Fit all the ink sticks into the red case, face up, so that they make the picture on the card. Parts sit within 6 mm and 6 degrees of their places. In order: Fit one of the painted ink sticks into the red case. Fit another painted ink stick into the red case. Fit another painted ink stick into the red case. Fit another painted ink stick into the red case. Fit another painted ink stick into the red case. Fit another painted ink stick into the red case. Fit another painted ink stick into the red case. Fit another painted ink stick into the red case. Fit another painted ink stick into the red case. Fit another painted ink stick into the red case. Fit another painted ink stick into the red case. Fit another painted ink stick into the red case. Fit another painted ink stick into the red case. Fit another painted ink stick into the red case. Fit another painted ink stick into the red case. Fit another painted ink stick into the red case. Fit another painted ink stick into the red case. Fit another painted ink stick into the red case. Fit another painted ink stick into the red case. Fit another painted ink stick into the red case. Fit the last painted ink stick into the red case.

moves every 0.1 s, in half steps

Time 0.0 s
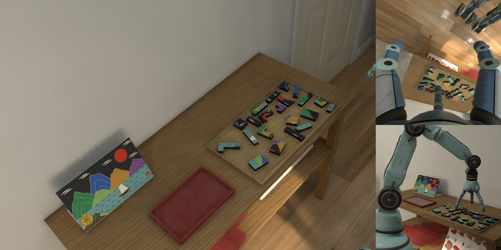C546 R656749515500600500427500431142t500418647i571541647m429541647e660643439

hold
B502502500
B506506500
B513511500
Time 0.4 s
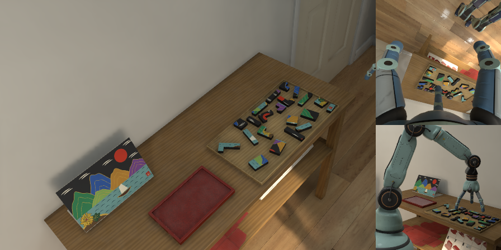C546 R654749515500600500427500431142t500418647i571541647m429541647e658643439

B520517500
B525522500
B530527500
B534530500
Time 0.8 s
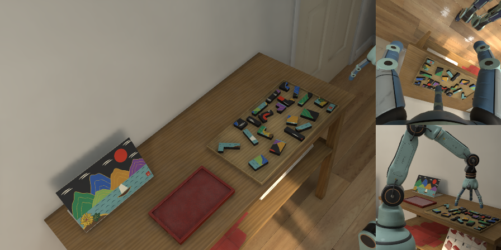C546 R639749516500600500427500431142t500418647i571541647m429541647e645643440

B538533500
B540535500
B540536500
B540536500
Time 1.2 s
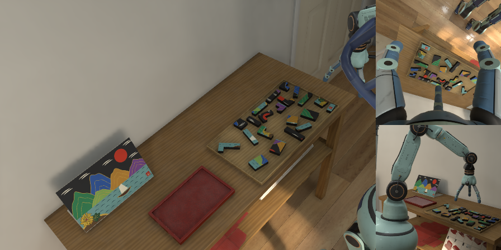C546 R618749518500600500427500431142t500418647i571541647m429541647e622643442

B539534500
B537532500
B534530500
B529526500
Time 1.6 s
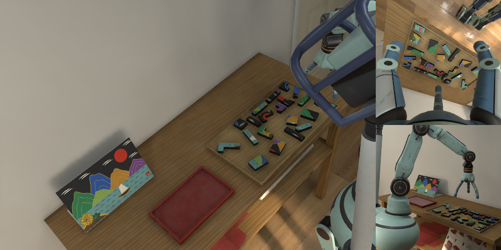C546 R596749520500600500427500431142t500418647i571541647m429541647e600643444

B524522500
B519517500
B513511500
B506505500
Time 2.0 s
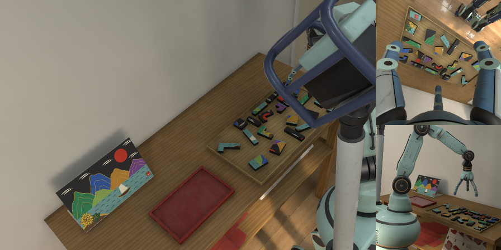C546 R584749521500600500427500431142t500418647i571541647m429541647e589643445

hold
hold
hold
hold
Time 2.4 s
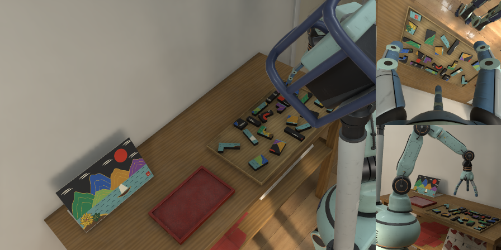C546 R585749521500600500427500431142t500418647i571541647m429541647e589643445

hold
hold
R499500498
R489504495
R475508488
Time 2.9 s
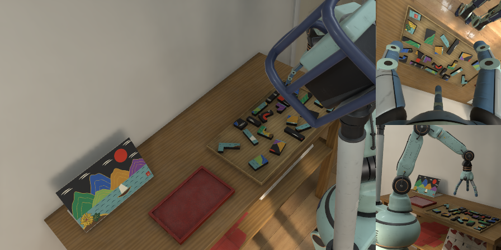C546 R584749520500600500427500431142t500418647i571541647m429541647e588643445

R451516478
R428524470
R405532459
R390536450
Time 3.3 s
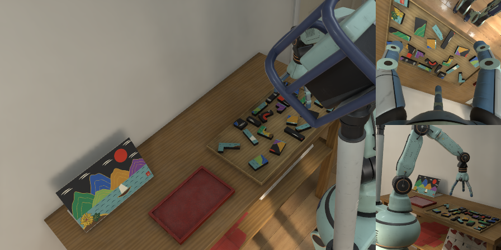C546 R569754514500600500427500431142t500418647i571541647m429541647e585643443

R387538450
R387538450
R391538449
R397536450
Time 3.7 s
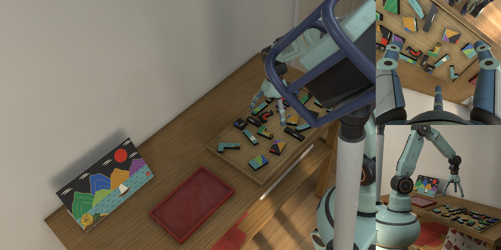C546 R544763503501600500427501431142t500418647i571541647m429541647e577645444

R407532455
R420528463
R438522470
R451516476
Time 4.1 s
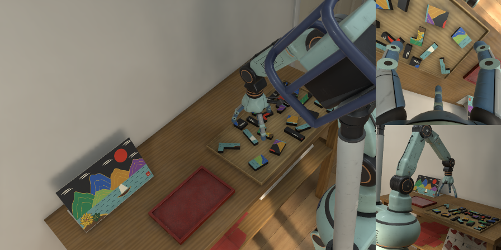C546 R527769494501600500427501431142t500418647i571541647m429541647e570648446

R467512484
R480506492
R490504497
hold
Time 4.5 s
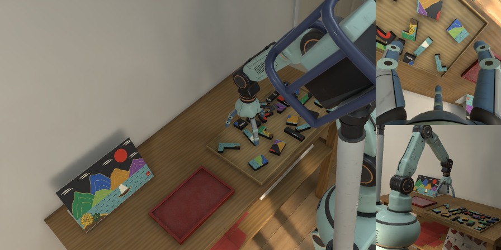C546 R522770492500600500427500431142t500418647i571541647m429541647e567649446

hold
hold
R506506505500502500500t500512500i490494500m510494500
R512516514500506500500
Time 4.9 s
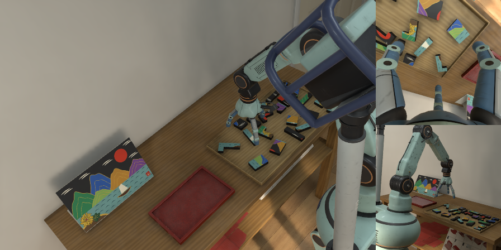C546 R522771492500600500427500432142t500420647i569540647m431540647e567649447

R519528523500518500500t500511500i491495500m510495500
R525538532500530500500t500507499i491495499m509495499
R528542534500536500500t500506500i491495500m509495500
R528540537503538500500t500505500i491495500m509494500
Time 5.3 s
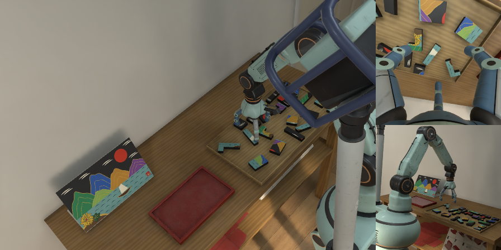C546 R528780499500600500413500450111t500435647i554531647m446531647e565652453

R525542536502536499500t500506500i490494500m510494500
R525544536500536500500t500507500i490494500m510494500
R525544536500536500500t500508500i490494500m510495500
R525544536502536499500t500508500i490494500m510494500
